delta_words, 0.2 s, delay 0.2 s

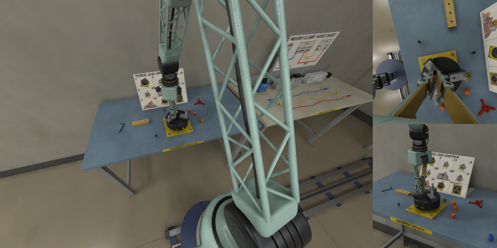R -89 595 626, 0 100 0, 5 0 100, 11. Camera 745, 0 74 67, 100 0 0

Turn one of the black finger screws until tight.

R left 1 down 1 away 4 ccw 23 open 15
